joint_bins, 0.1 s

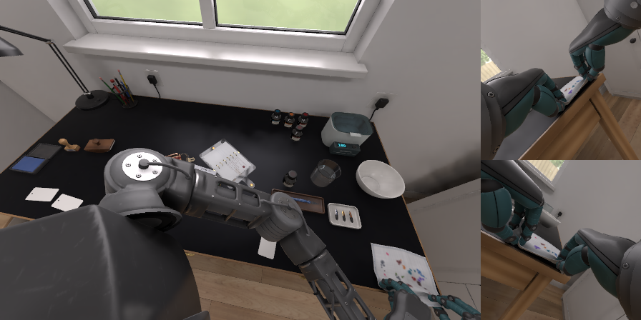R joints 56 51 -66 83 122 -32 -60, 643 -174 20, 28 40 -87, 48 73 49, 0, tips 16 47 122, 20 56 125, 5 51 123, -12 50 122. L joints 59 -15 -84 68 -8 -110 101, 555 -125 19, 43 23 -87, -73 -47 -49, 0, tips 13 -46 121, 21 -53 125, 5 -52 124, -13 -48 122. Torso joints 181. Base. Camera 181 66 582, 16 52 -84, 95 -30 0

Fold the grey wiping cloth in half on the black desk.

141 126 117 129 114 124 147 0 128 128 128 128 128 128 128 128 128 128 128 128 131 136 131 138 139 130 132 0 127 130 129 128 127 128 128 126 128 128 128 128 128 128 128 128
